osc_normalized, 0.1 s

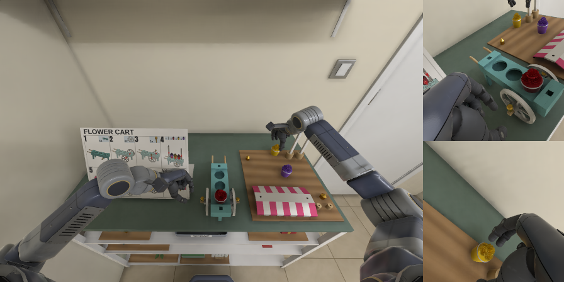R 636 -314 136, 0 -12 -99, 100 2 0, 58, tips 15 10 125, 24 83 125, 6 83 125, -10 40 66, -21 39 60. L 374 81 137, -18 -36 -91, -90 43 0, 14, tips 15 -26 124, 15 -68 126, 7 -44 74, -10 -40 66, -22 -40 59. Base. Head 0 41. Camera 118 0 606, 75 0 -66, 0 -100 0

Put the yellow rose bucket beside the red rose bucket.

[0.054, -0.036, -0.036, 0.004, -0.001, -0.012, -0.21, 0.000, 0.000, 0.000, 0.000, 0.000, 0.000, 0.000, 0.000, 0.000, 0.000, 0.000, 0.000, 0.000, 0.000, 0.000, 0.000, 0.000, 0.000, 0.000, 0.000, 0.000, 0.70, 0.000, 0.000, 0.000, 0.000, 0.000, 0.000, 0.000, 0.000, 0.000, 0.000, 0.000, 0.000, 0.000, 0.000, 0.000, 0.000, 0.000, 0.000, 0.000, 0.000]
